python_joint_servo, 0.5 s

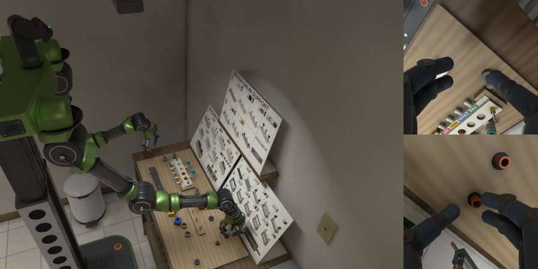R joints 15 29 57 -13 -56 -155, 654 -390 53, -10 7 -99, -81 57 12, 23, tips 0 -21 145, 12 19 146, -12 19 146. L joints -5 -8 117 -25 -77 -142, 459 234 124, 0 0 -100, 82 57 0, 39, tips 0 29 146, 12 -27 146, -12 -27 146. Torso joints 759. Base. Camera 172 -1090 1353, 31 70 -65, 92 -38 4
right.servo_j([0.263, 0.510, 1.002, -0.229, -0.977, -2.713])
right.gripper.move(0.023)
right.move_thumb(0.000, -0.021, 0.145)
right.move_index(0.012, 0.019, 0.146)
right.move_middle(-0.012, 0.019, 0.146)
left.servo_j([-0.080, -0.148, 2.044, -0.428, -1.338, -2.473])
left.gripper.move(0.039)
left.move_thumb(0.000, 0.029, 0.146)
left.move_index(0.012, -0.027, 0.146)
left.move_middle(-0.012, -0.027, 0.146)
torso.move(0.759)
base.move(0.000, 0.000, 0.000)

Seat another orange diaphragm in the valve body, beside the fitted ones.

right.servo_j([0.255, 0.521, 0.923, -0.245, -0.913, -2.683])
right.gripper.move(0.010)
right.move_thumb(0.000, -0.014, 0.145)
right.move_index(0.012, 0.013, 0.146)
right.move_middle(-0.012, 0.011, 0.147)
left.move_index(0.012, -0.028, 0.147)
left.move_middle(-0.012, -0.028, 0.147)
